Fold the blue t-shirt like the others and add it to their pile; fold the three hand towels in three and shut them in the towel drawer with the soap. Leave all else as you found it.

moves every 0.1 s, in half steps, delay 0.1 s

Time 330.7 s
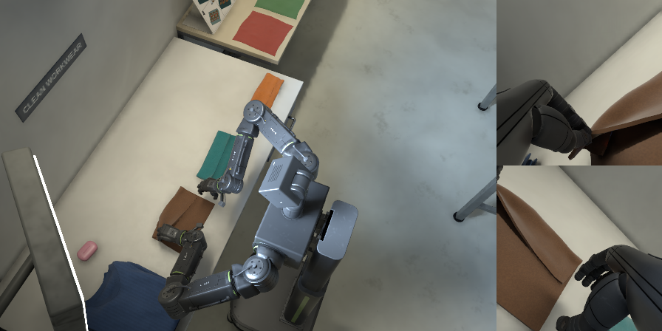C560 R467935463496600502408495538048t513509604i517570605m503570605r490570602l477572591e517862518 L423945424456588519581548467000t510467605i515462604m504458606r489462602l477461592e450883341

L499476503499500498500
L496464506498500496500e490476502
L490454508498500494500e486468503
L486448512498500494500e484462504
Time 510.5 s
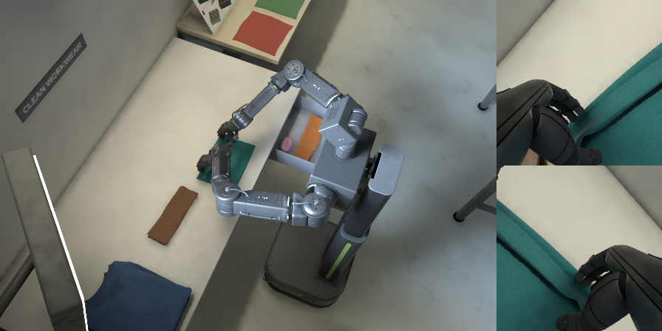C560 R484944539516599494409517537046t512510605i517568606m503568605r489568602l477570592e556861568 L466943501516598493591482463045t513489604i518432606m504432605r489432602l477430592e492866426

R483534500499500496500 L485532510
R501530497 L503530501499500498500
R516522491 L519522493
R533512485 L533512487
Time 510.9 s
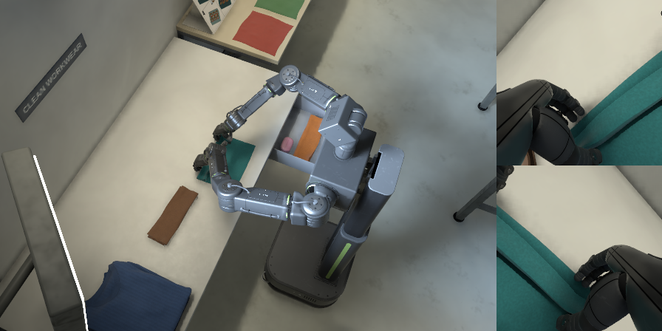C560 R480949540519598492409520537046t512510605i517568606m503568605r489568602l477570592e553864564 L463948504519598492591480463045t513489604i518432606m504432605r489432602l477430592e493868431

R544506480 L545506482
R552504479 L550502480
R552500479 L551500477
R550500480e517498515 L551500477501500502500
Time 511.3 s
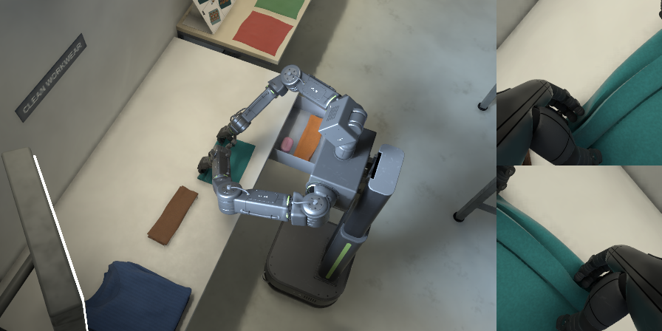C560 R485951538518598493409520537046t512510605i517568606m503568605r489568602l477570592e555864566 L468950502518598492591480463045t513489604i518432606m504432605r489432602l477430592e493869428

R549498482501500502500e517494515 L549496478
R544490487502500506500 L546490475504500505500
R542482492504500509500 L543482472506500509500
R540474497504500511500 L537474468504500511500e492482469
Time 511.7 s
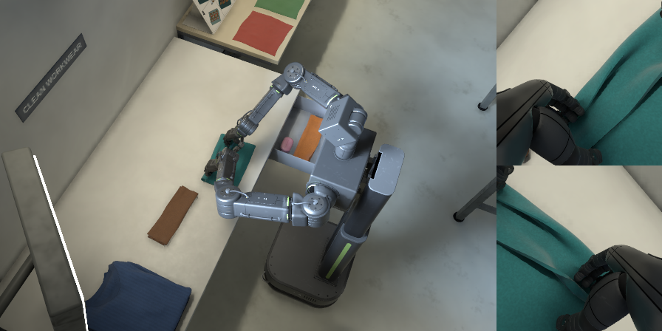C560 R493951535517598493409518537046t512510605i517568606m503568605r489568602l477570592e559864569 L476949498517598493591482463045t513489604i518432606m504432605r489432602l477430592e492868424

R539470501505500513500 L534470467505500513500e493478471
R539470501505500513500 L534470467505500513500e494482468
R541474501506500515500 L534474467505500513500e496490469
R547478498506500515500 L537478468505500513500e497492471
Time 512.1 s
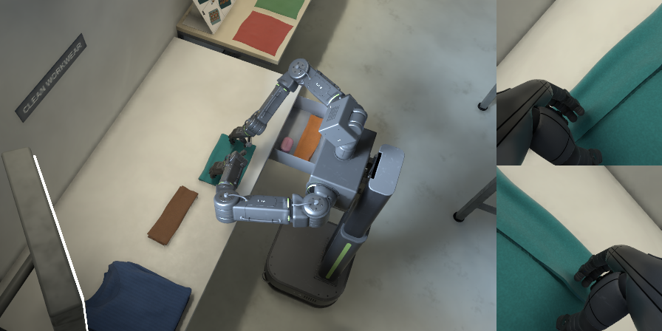C560 R499946535510599496408511538046t512510605i517568606m503568605r489568602l477570592e564862574 L481945494510599496592489462045t513489604i518432606m504432605r489432602l477430592e491865418

R549482498506500515500 L536482466506500515500
R548484496505500513500 L536484466506500515500
R543486495505500513500 L534488467505500513500
R535490497 L528490474504500509500
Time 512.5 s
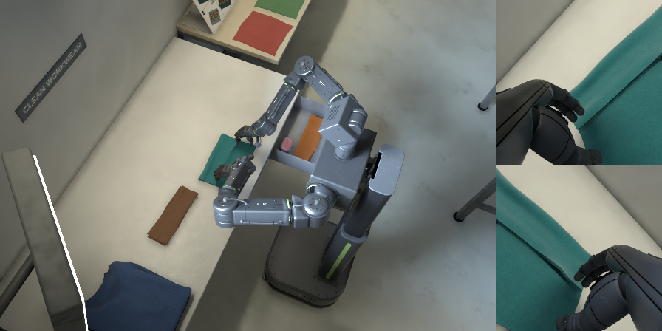C560 R506943535502600499407502538046t512510605i517568606m503568605r489568602l477570592e570862577 L486942489502600499593498462045t513489604i518432606m504432605r489432602l477430592e490864414

R526494496503500507500 L519492482502500506500
L511494489
R509498496 L506496493501500502500
L503498497
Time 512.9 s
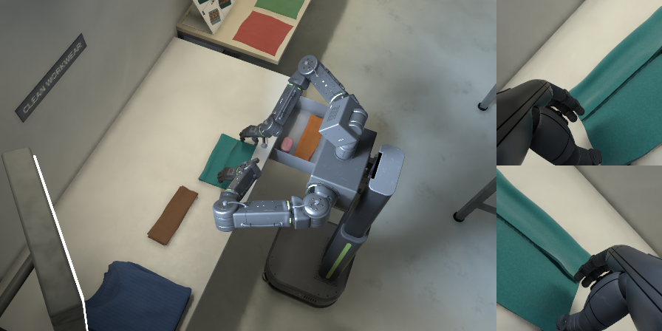C560 R510942535497600501407497538046t512510605i517568606m503568605r489568602l477570592e574863579 L489941486498600501593502462045t513489604i518432606m504432605r489432602l477430592e490865411

hold
hold
R502502499t500503500i500497500m500498501r500497500l500497500 L502504499t500497500i500503500m500503500r500503500l500503500
R504508499t500505500i500495500m500495501r500495500l500495500 L504508500t500495500i500505500m500505500r500505500l500505500
R504514499m500495500 L506518500t500499500i500502500m500502500
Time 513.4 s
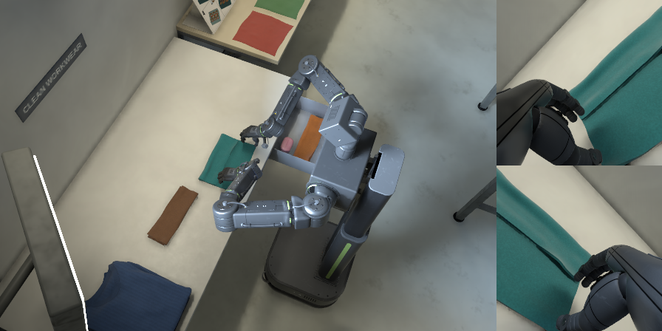C560 R510942535497600501408497538045t512511605i517568606m503568605r489568602l477569592e574864579 L490941485497600501593503462044t513489604i518432606m504433605r489432602l477431592e490865411

R504522499t500506499i500497499m500498499 L511528500t500494500i500503500m500501500
R504532500t500502500i500499500m500499500e491514493 L513538499t500498500m500501500
R506538500 L513544499t500494499i500504499m500502499e506528515
R506540500t500499500m500499500 L510546498t500501500i500501500m500501500e506526515
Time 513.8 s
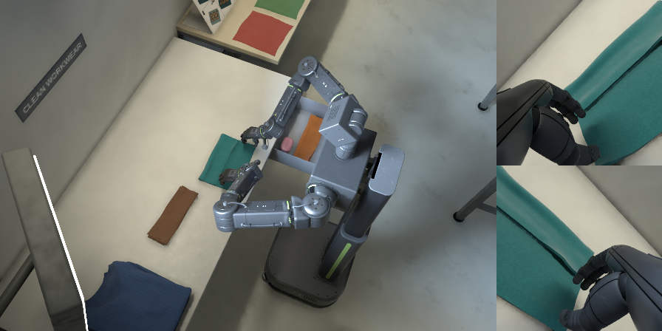C560 R511945535497600501408497538035t513517604i517563605m503564605r489564602l477565592e574865578 L491945486497600501593503462035t513484605i518436606m504436605r489436602l477435592e491868412

R506536498 L508544499
R505528496 L506534500
R505518496 L503522501
L502512499
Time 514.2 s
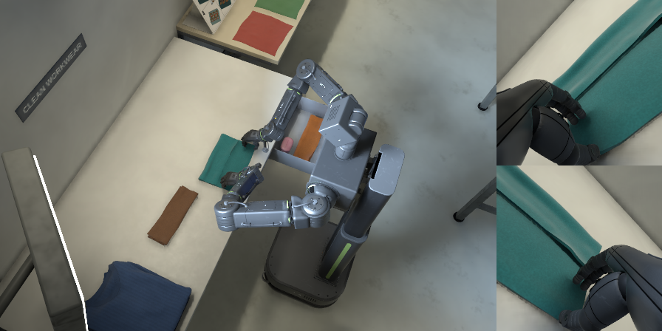C560 R511951535497600501407497538035t513516605i517563606m503563605r489564602l477565592e573868577 L492952486497600501593503462035t513484604i518437606m504437605r489436602l477435592e492872414

hold
R502500499
hold
hold
hold
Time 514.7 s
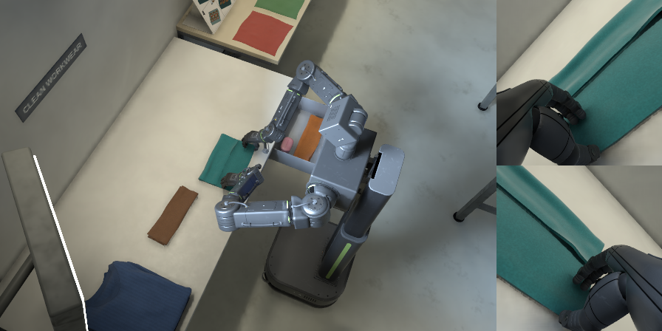C560 R512953535497600501407497538035t513516604i517563606m503563605r489564602l477565592e573869577 L492954486497600501593503462035t513485605i518437606m504437605r489436602l477435592e492873414

hold
R501500497 L501502497
R501502497 L501504497
R502504499
R502506499 L500504500
R502506499 L500506500
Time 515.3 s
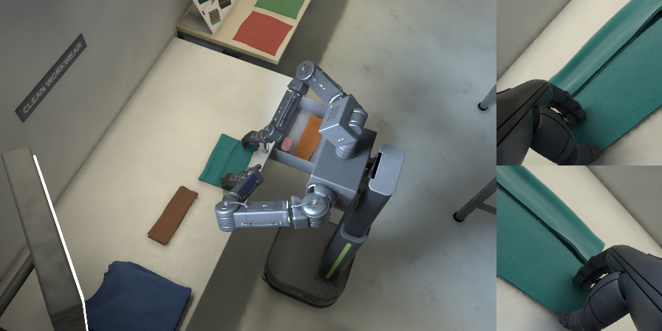C560 R512953534497600501408497538035t513516604i517563606m503563605r489564602l477565592e573869577 L492954486497600501593503462035t513485605i518437606m504437605r489436602l477435592e492873414

R499506498
R499504498 L501504497
R499504498 L501502497i500499500
hold
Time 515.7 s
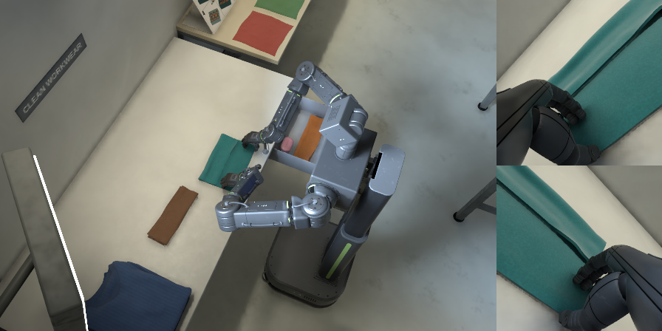C560 R512954534497600501408497538035t513516604i517563606m503563605r489564602l477565592e573870577 L492954486497600501593503462035t513485604i518437606m504437605r489436602l477435592e492874414

Lm499500500
Rm500501500
R502502499 Lt499500500
hold
Ri501500499
Rt500502500i501496499m500498500r500497500l500497500 Lt500497500i500503500m500503500r500503500l500503500
Rt500505500i500495500m500496500r500495500l500495500 Lt500495500i500505500m500505500r500505500l500505500
Rr500495500l500495500 Li500505500r500505500l500505500
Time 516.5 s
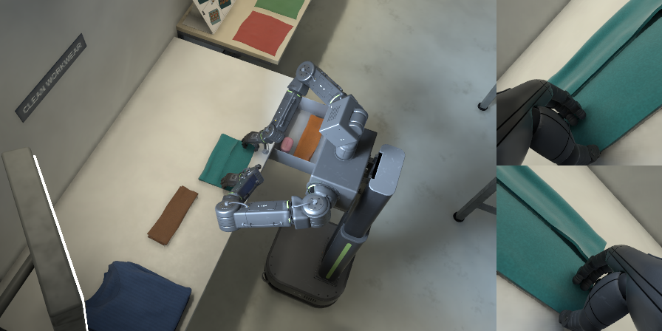C560 R512954535497600501408497538033t512516604i518561605m503562605r489562602l477564592e573870577 L492954486497600501593503462033t513484604i518438605m503438605r489438602l477436592e492874414

Rt500504500i500497500m500496500 Lt500495500i500504500m500504500
Rt501506499i500497499m500499500r500495500l500495500 Lt501493499i500504499m500502500r500506500l500505500
Rt501514496i500493498m500497499 L502504499t501485496i500508498m501504499l500506500
Rt502520494i499490498m500495499r500496500l500496500 Lt502480494i500511497m501505498r500505500
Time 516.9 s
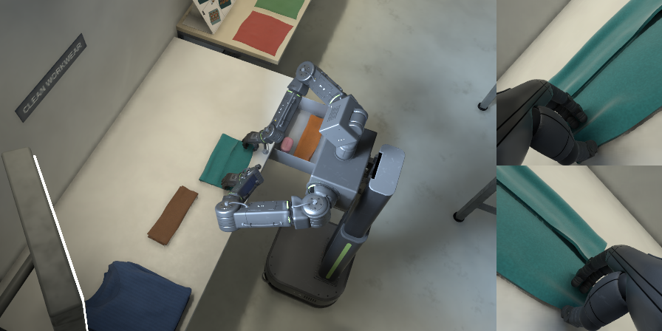C560 R512954535497600501407497538023t513522604i518558605m504558605r489556602l477558592e573870577 L492954486497600501593503462022t513477604i517444605m503443605r489444602l477442592e492874414

R501502497i499491498 Lt501486496r500503500l500504500
Ri500493499m500496500r500498500l500498500 Lt500497499i500504499m500502500r500503500
Rt500501500i500497499r500497500l500497500 Lt500503501i500501500r500503500l500503500
Rt499498501i500498500r500497500l500497500 Lt499505502i500500501
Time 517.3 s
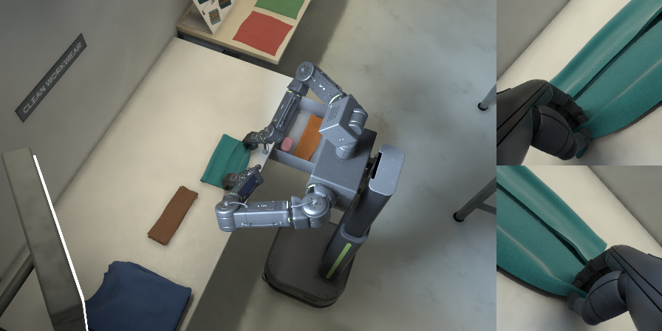C560 R512955534497600501408497538005t514536600i517551604m503554604r489553602l477555592e573870577 L492955486497600501593503462005t514466601i518450604m504447604r490449602l476447592e492874414

Rt499496502i500499500m500499500r500497500l500497500 Lt499505502m500500501
Rt499500501i500498500m500498500 Lt500501501i500501500m500501501r500501500l500501500
R502502499t501508498i500495499m500497500r500498500l500498500 Lt501493498i500505499m500503500r500502500l500502500
Rt501512495i500493498m500496499 Lt502486495i500509497m500505499
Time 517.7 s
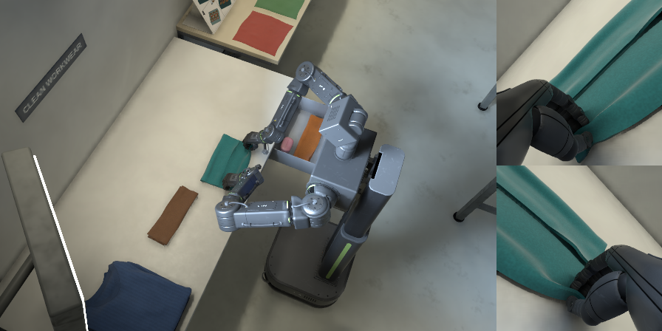C560 R511955534497600501408497538006t513533602i517550604m503553604r489550602l477551592e572870577 L492955486497600501593503462007t513469602i518450604m504448604r490451602l476449592e492874414

Rt501512495i500492498m500495499r500498500l500498500 Lr500502500
Rt501512495 L501502497i499508497m500504499r500502500l500502500
Lt501490496r500502500
R502504499t501510496m500496499r500498500l500498500 L501504497t500492497i499507498
Rt500508497i500493498 Lt500495498i500506499m500501500l500501500
R502502499t500505499i500495499m500497500 Lt500497499i500504499r500501500
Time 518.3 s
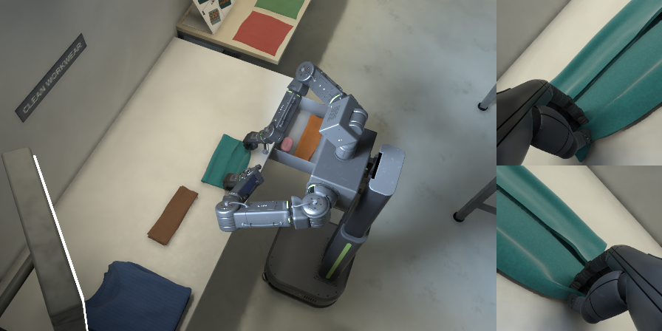C560 R511955535497600501407497538003t514535602i518549605m503551604r489547602l477548592e573870577 L492955486497600501592503462002t513465602i517451604m504451604r490454602l476452592e492874414

Rt500503499i500496499m500498500r500499500 Lt500499500i500503499l501501500
Rt499501500i500497499r500499500l500499500 Lt500501501i500502500m500500501
Rt499500501i500498500 L502502499t500502501m500499501
Rt499499501i500499500m500499500r500499500 Lt500503501i500501500l500501500
Rt499499500 Lr500501500
Rt499499500r500499500l500499500
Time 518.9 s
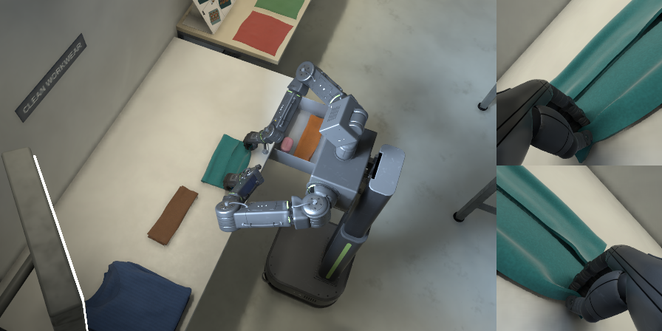C560 R511954535497600501408497538005t514532604i518549605m503550605r489545602l477547592e573870577 L492955486497600501593503462003t513468603i518452605m504451604r490455602l477454592e492874414

Lt500502501
hold
Rt499499500 Lt500502501
Lt500503501
Rt500502500i500498500m500499500 Lt500499500i500502500
Rt501509497i500495498m500497499 Lt500493498i500505499m500502500
Rt502516494i499492497m500495499 Lt501486495i500509497m500504499
Rt502518492i499491496m500495498 Lt502483493i499511496m500505498r500501500l500501500
hold
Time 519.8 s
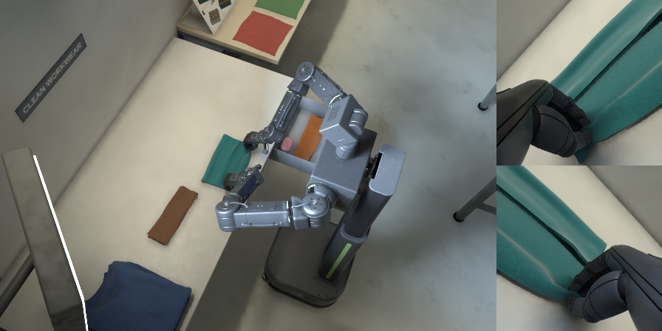C560 R511955535497600501407497538002t513533603i517547605m503548604r489544602l477546592e573870577 L492954486497600501593503462001t513467603i518453605m504453604r490456602l477454592e492874414

Ri500491497r500499500 L499502498t502484493r500501500l500502500
Lm500504499
R502504499 Li500511496r500501500
Ri499490496m501497499l500499500 Lt502483493
R501502497 L501504497m500505498
Lr500501500l500501500
Li499512495
hold
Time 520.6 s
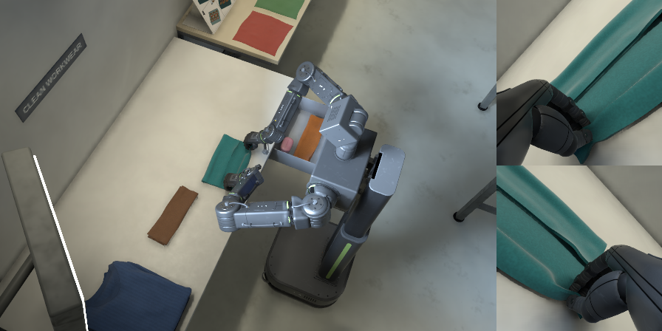C560 R512955534497600501408497538001t513534603i517547605m504547604r489544602l477545592e573871577 L492954486497600501593503462000t513466603i518453605m503454604r490458602l477457592e492874414

hold
R500496500 L500498500
R500490500499500498500 L498492501
R496478501499500496500 L496478500499500498500
R493464503499500496500 L492464501499500496500
R486452503498500494500m500497499 L486452503498498494500
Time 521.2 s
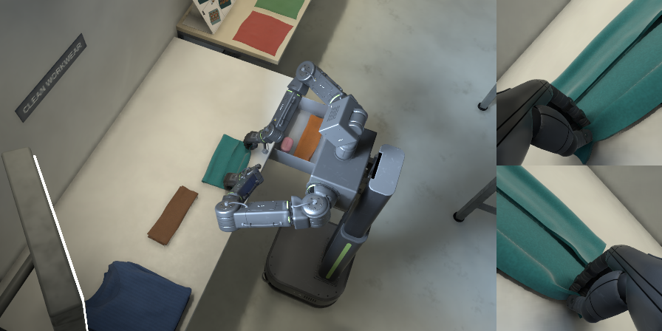C560 R511954535498600501407498538001t513534603i517547605m504547604r489544602l477545592e573870577 L492954486498600501593503462000t513466603i518453605m503454604r490459602l477457592e492873414

R481446506496500491500 L479448506496498491500
R471448507497498488500 L471448509496498489500t502482492e491456499
R461454511496498484500t502517493e476454494 L462452513495500487500e491454499
R450460514495498483500e468454489 L455460516493500483500e493458505
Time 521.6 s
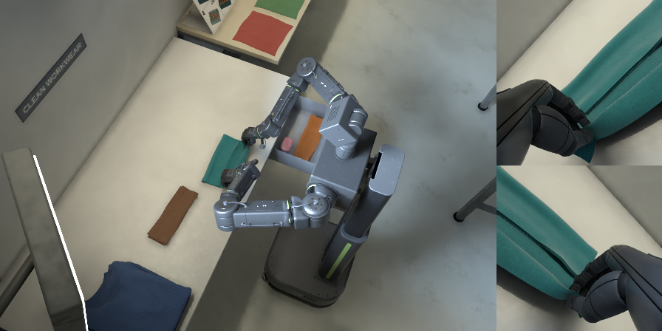C560 R509946536502600499407502538001t513534603i517547605m504546604r489544602l477545592e572864578 L489946487502600499593498463000t513466603i518453605m503454604r490459602l477457592e491868413

R443464519493498481500m500497499e464458484 L449468518493498481500e496466510
R437474521493498481500r500499500e459466480 L443478519493498481500e497476520
R436486524493498481500 L441488519494498481500
R438498523493498481500 L441498519494498481500
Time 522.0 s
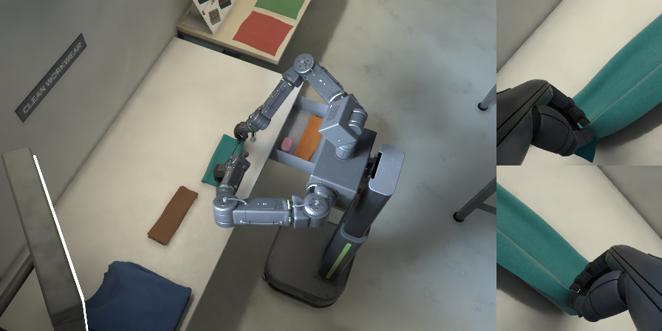C560 R500941538512599496408513536000t513534603i517548605m504546604r489543602l477545592e567858576 L481941489511599495592488464000t513466603i518453605m503455604r490459602l477457592e490862414

R440508522493498481500 L443506519494498481500
R448522516493500483500 L450520516495498483500
R456534513494500485500 L458534513496498484500
R469540508496500489500 L469542508496498489500
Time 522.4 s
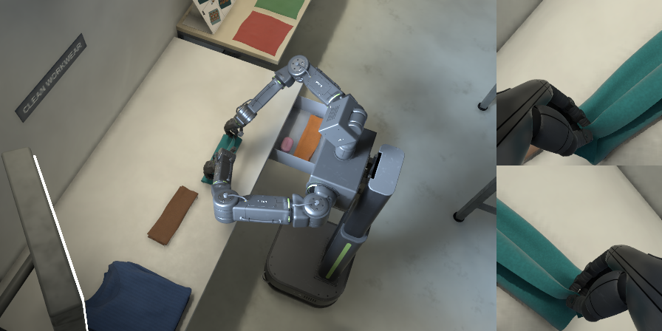C560 R492941542522597492409523535000t513534603i517548605m504546604r489543602l477545592e560857572 L473941492521597492591478465000t513466603i518453605m503455604r490459602l477457592e490862418

R479542506 L479544506497500493500
R490536502499498496500 L489536504
R494528502 L495526504499500498500
L500516500
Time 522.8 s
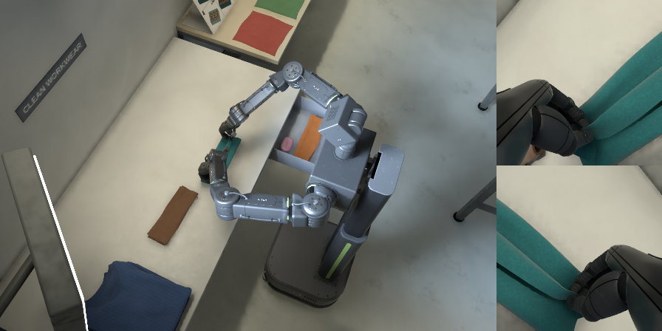C560 R487948543528595490411530534000t513534603i517547605m504546604r489543602l477545592e556862568 L468948494528596490589470466000t513466603i518453605m503455604r490459602l477457592e491867423

Rm500497499
hold
Ri500489496l500499500
hold
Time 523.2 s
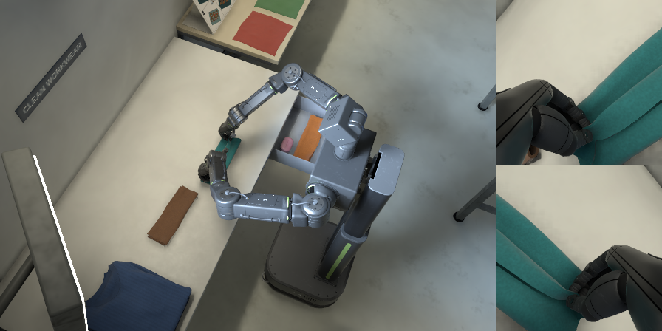C560 R486950544528595490411530533000t513534603i517547605m504546604r489543602l477544592e555863567 L468950494528595489589470467000t513466603i518453605m503455604r490459602l477457592e492868423

hold
Rt501514494i500492497m500499499r500502500l499502500 Lt501486494i499509497m501501499r500498500l499498501
Rt500499499i501504500m500509501r499512501l498510502 Lt500500499i500497500m500491501r499488501l498488502
Rt500483501i501517501m500519502r500521501l499520501 Lt500517501i500483500m500484501r500480501l498480501
Rt499476501i501520500m500517501r500522500l500522500 Lt500523501i501479500m500482501r500478500l500479500
Ri500517500m500514500r501514499 Lt500522501i500482500m500484501r501486499
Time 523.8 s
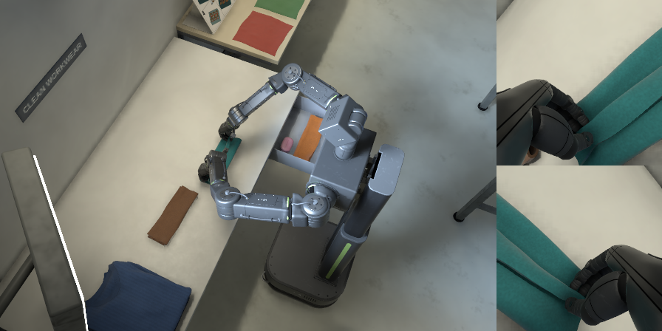C560 R486950544528595490411530533020t513526604i518557606m503559605r489558603l475558593e555863567 L468950494528595489589470467018t513474604i517444605m503444605r489444603l475442594e492869423

Ri500508500r501508499l501509498 Lt500512500m500491500r500490499l501491499
Rt500496500 Lt500504500i500498500l502495499
Lr500497500
hold
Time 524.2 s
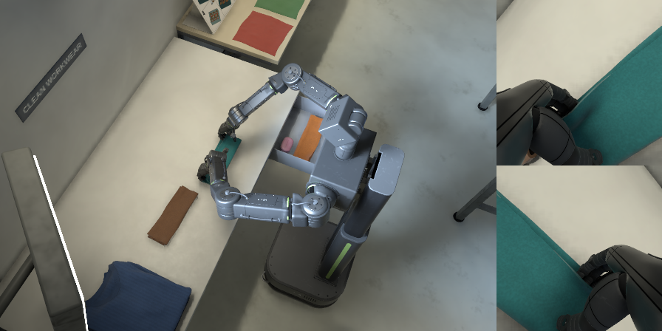C560 R486950544528595490411530533046t512510604i518569605m503568605r490569602l477571591e555863567 L468950494528595489589470467046t513490604i518431605m503432605r489431602l477430592e492868423

hold
hold
L502498499
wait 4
R500496500 L500496500501500502500
R498492501501502504500 L497494499501500504500
R493484503501502508500e498488501 L494486500503500507500
R487476505503502512500 L487478501504500509500e497484499
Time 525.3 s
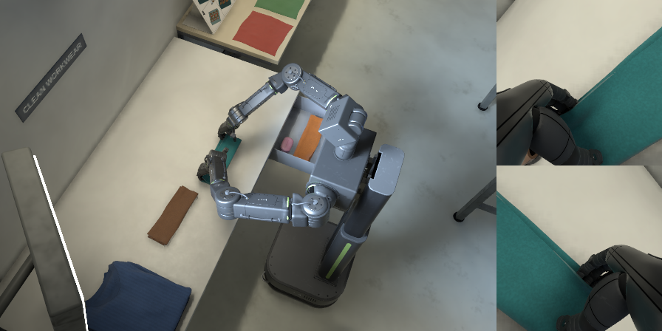C560 R486950544528595490411530534047t512510604i518569606m503568605r490569602l477571591e555863567 L468950495527596490590471466046t513490605i518432605m503432605r490431602l477430592e492868424

R481468506503500514500 L483470507505500513500e497480499
R476464505505500513500 L482464509505500513500e497478503
R477464503505500513500 L484464513506500515500
R478466500505500513500 L486464514505500513500
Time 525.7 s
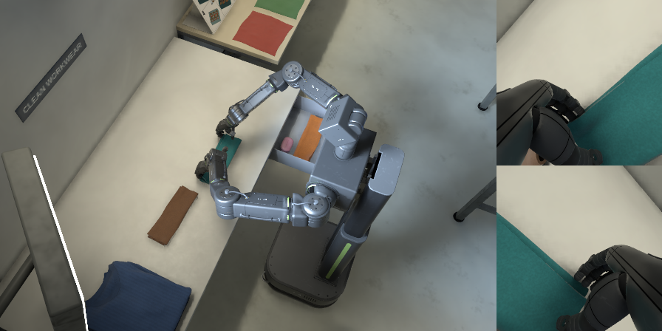C560 R483946545522597491409523534047t512510604i518569606m503569605r490569602l477571591e556860567 L465946495522597492591477466046t513490605i518432605m503432605r490431602l477430592e491866423

R483474496504500511500 L489472511504500509500
R490482496 L493480509503500507500
R494490496
hold
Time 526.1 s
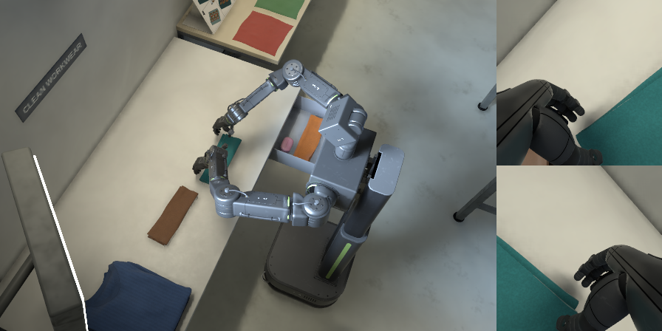C560 R480942545516599494408517535047t512510604i518569606m503569605r490569602l477571591e555858568 L462942498516599494592483465046t513490605i518432605m503432605r490431602l477430592e491863423

hold
hold
hold
R501504497501500502500t500498500i500502500m500502500r500502500l500501501 L502502499t500502500i500498500m500498500r500498500l500498500
R501512497 L503510501
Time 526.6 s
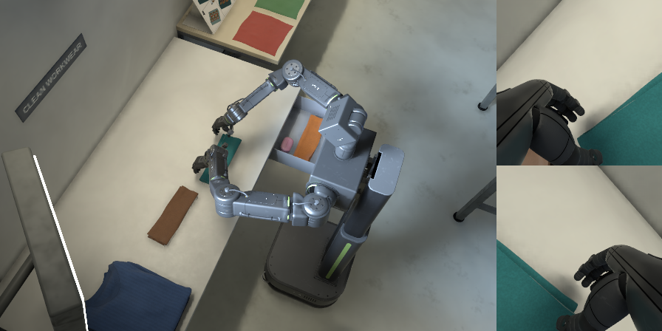C560 R479941545515599494408516535047t512510604i518569606m503569605r490569602l477571591e555858567 L462941498515599495592484465046t513490605i518432605m503432605r490431602l477429592e491863424

R502526495501502502500i500501500l500501500 L503524503501502502500i500498500m500498500
R501536493501502504500 L504536505501504504500
R503546490501504504500 L502546506
R502548488502504506500 L505550507501504504500
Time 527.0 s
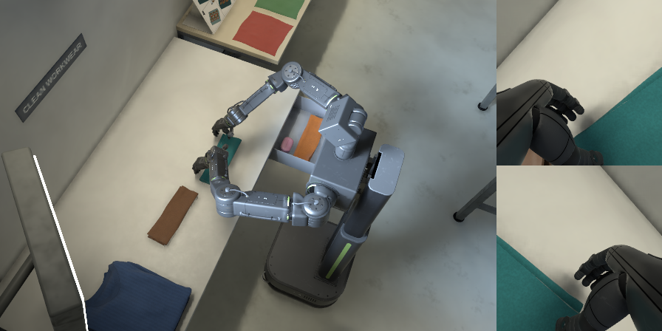C560 R479945544514599494408515536050t512508604i518571606m503570605r490571602l477572592e555860567 L462944499514599495592485465050t513492605i518430605m503430605r490429602l477427592e491865425

R504540490 L505542507
R505530491 L507532506501502504500
L505518502
hold
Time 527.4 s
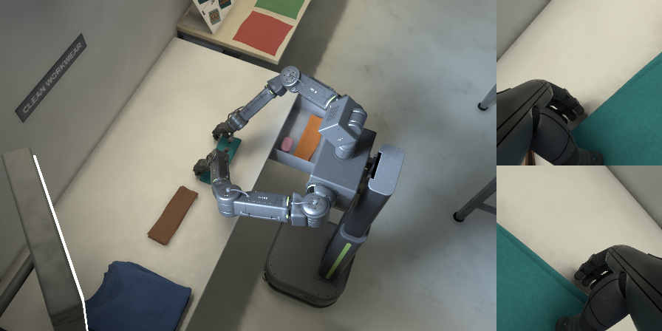C560 R479951543512599495408513537050t512508604i518571606m503570605r490571602l477573592e554865565 L463951500513599495592486463050t513492605i518430605m503429605r490429602l477428592e493870427

hold
L502500499
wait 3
R501500497 L502500499
R501502497 L502502499
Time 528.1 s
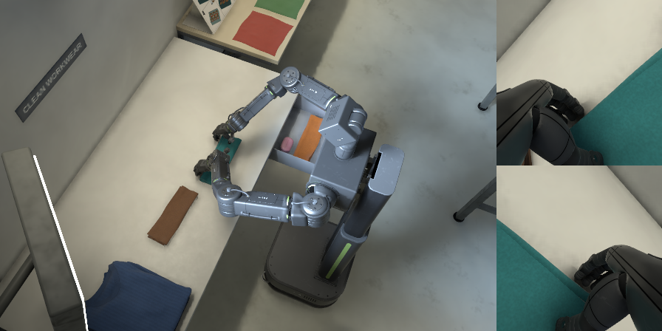C560 R479953543512599495408513537050t512508604i518571606m503570605r490571602l477573592e554866565 L463953500512599495592487463050t513492605i518430605m503429605r490429602l477428592e493871427

R502504499
R504504499 L503504497
R504504499 L503504497
R504504499 L503504497
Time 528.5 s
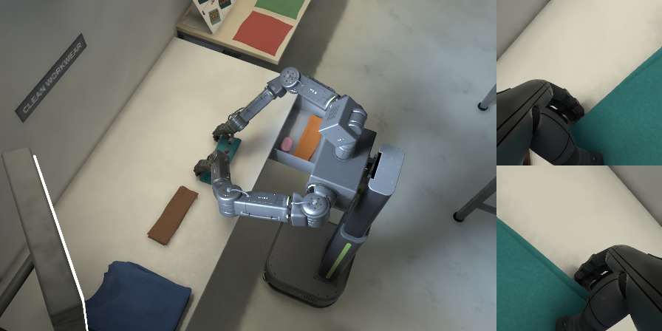C560 R479953543512599495408513537050t512508604i518571606m503570605r490571602l477573592e554866565 L463953500512599495592487463050t513492605i518430605m503429605r490429602l477428592e493871427

R502506499 L502504499
Rt501500500 L502504499
R501504497
hold
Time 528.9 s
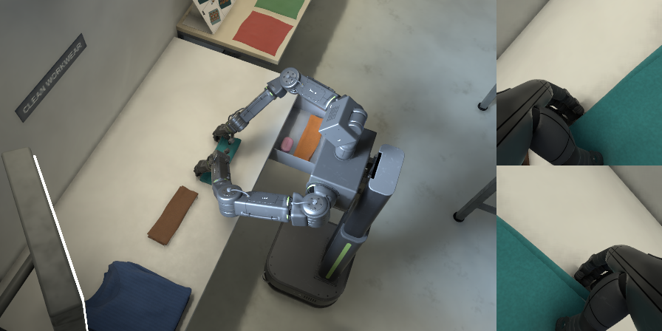C560 R479954543512599495408513537050t512508604i518570606m503570605r490571602l477573592e554867565 L463954500512599495592487463050t513492605i518430605m503429605r490429602l477428592e493872427

hold
Rt500505500i500495500m500495500r500495500l500494500 Lt500495500i500505500m500505500r500505500l500503500
hold
R504502499m500495500r500495500l500495500 Lt500495500m500505500r500505500l500503500
Rt501505500i500495500m500495500r500495500l500496500 Lt500495500i500505500m500505500r500505500l500503500
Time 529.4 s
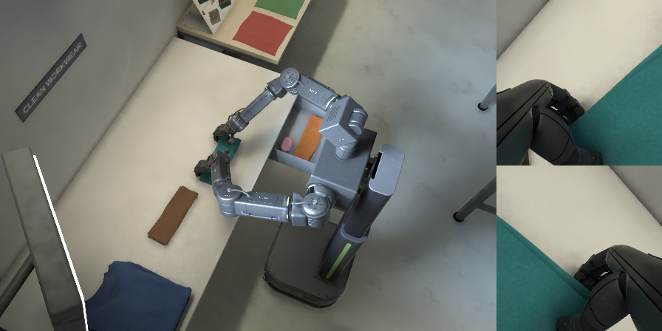C560 R479954543512599495408513537045t512510604i518568605m503567605r490568602l477568592e554867564 L463954500512599495592487463045t512491605i518433605m503433605r490433602l477430592e493872428

L501502497
Rt500505500 Lt500495500l500503500
Rt500505500i500498500
Rt500503500i500498500r500497500l500498500 Lt500498500r500501500l500503500
